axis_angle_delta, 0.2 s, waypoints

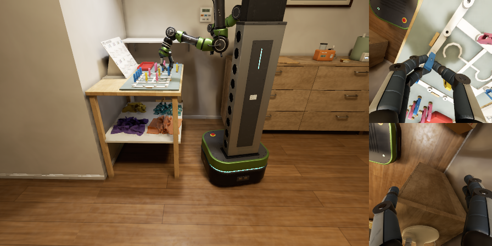R 617 0 868, 2 -6 -100, 94 35 0, 126, tips 0 -75 146, 12 74 147, -12 74 147. L 182 511 851, 1 -13 -99, -29 95 -13, 1, tips 0 9 145, 12 -13 147, -12 -5 145. Base. Camera -1268 636 1188, 87 -15 -48, -17 -99 0

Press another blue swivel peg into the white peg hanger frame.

right position: 0.0 0.0 0.0
left position: 0.0 0.1 -1.3; rotation: -0.68 0.02 0.73 1.0; gripper: 0.0; thumb: 0.0 -0.9 -0.4; index: 0.0 1.5 -0.7; middle: 0.0 0.2 -0.1
base: 0.0 0.0 0.0
